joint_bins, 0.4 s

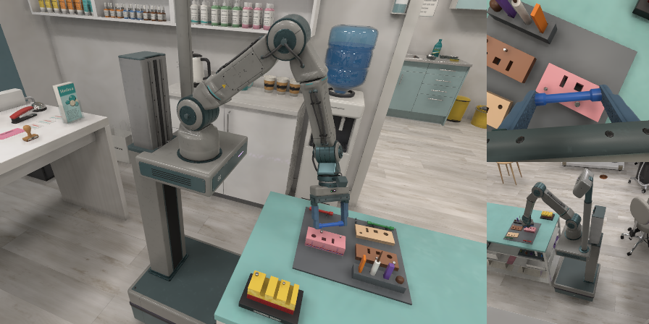R joints 5 43 9 117 98 -29 134, 560 -66 90, 25 -37 -89, -84 -55 -1, 84. Torso joints 581. Base. Camera 515 -763 666, -30 81 -50, 93 37 5

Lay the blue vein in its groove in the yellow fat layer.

164 115 120 158 4 160 166 173 128 128 128 128
